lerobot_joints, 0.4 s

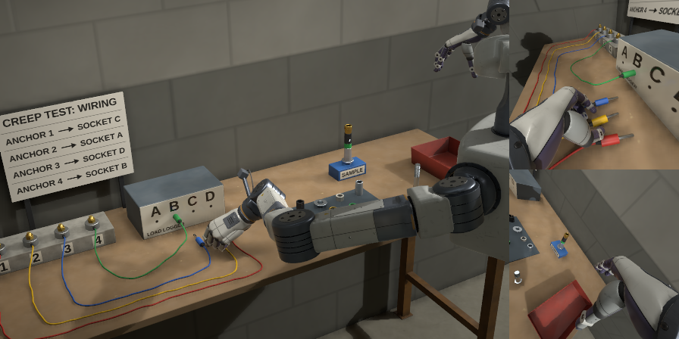R joints 13 85 41 113 92 -107 21, 367 -460 360, 0 0 -100, 100 0 0, 96, tips 15 -12 123, 21 106 124, 4 106 125, -13 107 122, -28 104 102. L joints 76 38 -92 82 32 -73 135, 718 267 14, 47 -20 -86, -39 -92 0, 18, tips 16 -24 124, 15 -71 125, 6 -43 74, -10 -40 66, -21 -39 60. Torso joints 654. Base. Camera -372 1426 1022, 57 -69 -45, -79 -62 -4
{"right_j1.pos": 13.3, "right_j2.pos": 85.0, "right_j3.pos": 40.6, "right_j4.pos": 113.3, "right_j5.pos": 92.4, "right_j6.pos": -107.3, "right_j7.pos": 20.9, "right_grip.pos": 100, "right_thumb_x.pos": 14.9, "right_thumb_y.pos": -12.0, "right_thumb_z.pos": 123.1, "right_index_x.pos": 21.1, "right_index_y.pos": 105.7, "right_index_z.pos": 124.2, "right_middle_x.pos": 3.9, "right_middle_y.pos": 106.2, "right_middle_z.pos": 125.3, "right_ring_x.pos": -12.5, "right_ring_y.pos": 106.7, "right_ring_z.pos": 121.6, "right_little_x.pos": -28.1, "right_little_y.pos": 104.4, "right_little_z.pos": 102.2, "left_j1.pos": 75.5, "left_j2.pos": 38.3, "left_j3.pos": -91.6, "left_j4.pos": 81.8, "left_j5.pos": 32.3, "left_j6.pos": -73.1, "left_j7.pos": 134.8, "left_grip.pos": 19, "left_thumb_x.pos": 16.1, "left_thumb_y.pos": -24.2, "left_thumb_z.pos": 124.0, "left_index_x.pos": 15.3, "left_index_y.pos": -70.8, "left_index_z.pos": 124.9, "left_middle_x.pos": 6.5, "left_middle_y.pos": -43.3, "left_middle_z.pos": 73.7, "left_ring_x.pos": -9.9, "left_ring_y.pos": -40.2, "left_ring_z.pos": 65.8, "left_little_x.pos": -21.2, "left_little_y.pos": -38.7, "left_little_z.pos": 59.8, "t1.pos": 654.1, "forward.pos": 0.0, "left.pos": 0.0, "turn_left.pos": 0.0}

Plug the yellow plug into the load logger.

{"right_j1.pos": 13.3, "right_j2.pos": 85.2, "right_j3.pos": 40.5, "right_j4.pos": 113.2, "right_j5.pos": 92.6, "right_j6.pos": -107.0, "right_j7.pos": 21.0, "right_grip.pos": 100, "right_thumb_x.pos": 14.9, "right_thumb_y.pos": -11.9, "right_thumb_z.pos": 123.1, "right_index_x.pos": 21.1, "right_index_y.pos": 105.6, "right_index_z.pos": 124.2, "right_middle_x.pos": 3.9, "right_middle_y.pos": 106.2, "right_middle_z.pos": 125.3, "right_ring_x.pos": -12.6, "right_ring_y.pos": 106.7, "right_ring_z.pos": 121.6, "right_little_x.pos": -28.1, "right_little_y.pos": 104.4, "right_little_z.pos": 102.2, "left_j1.pos": 75.3, "left_j2.pos": 37.9, "left_j3.pos": -91.8, "left_j4.pos": 81.3, "left_j5.pos": 32.3, "left_j6.pos": -73.1, "left_j7.pos": 134.6, "left_grip.pos": 0, "left_thumb_x.pos": 16.9, "left_thumb_y.pos": -41.4, "left_thumb_z.pos": 119.8, "left_index_x.pos": 17.2, "left_index_y.pos": -53.8, "left_index_z.pos": 120.8, "left_middle_x.pos": 6.5, "left_middle_y.pos": -43.3, "left_middle_z.pos": 70.7, "left_ring_x.pos": -9.9, "left_ring_y.pos": -40.2, "left_ring_z.pos": 62.8, "left_little_x.pos": -20.2, "left_little_y.pos": -38.7, "left_little_z.pos": 56.6, "t1.pos": 653.8, "forward.pos": 0.0, "left.pos": 0.0, "turn_left.pos": 0.0}
